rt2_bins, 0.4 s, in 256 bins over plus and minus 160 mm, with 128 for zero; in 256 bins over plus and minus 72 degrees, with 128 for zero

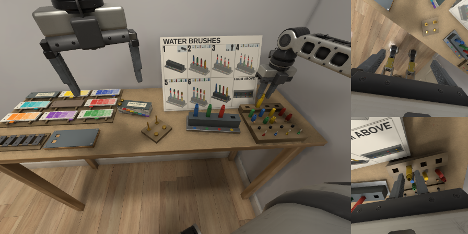R 404 -555 96, 0 0 -100, -35 -93 0, 26. L 403 -15 292, 0 0 -100, 0 -100 0, 110. Camera 114 -33 447, 65 -29 -71, -41 -91 0

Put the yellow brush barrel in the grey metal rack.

0 128 128 122 128 128 129 195 128 128 128 128 128 128 0
